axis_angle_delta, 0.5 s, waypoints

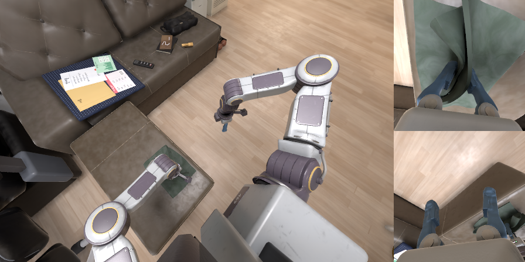R 297 -337 185, 0 0 -100, -86 50 0, 72. L 315 -3 60, 1 0 -100, 2 100 0, 6. Base. Camera 198 -41 794, 24 -27 -93, -74 -68 0

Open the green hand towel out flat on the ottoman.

right position: 0.0 0.0 0.0
left position: 0.0 3.5 6.0; rotation: 0.66 0.75 -0.06 0.2; gripper: 0.5
base: 0.0 0.0 0.0
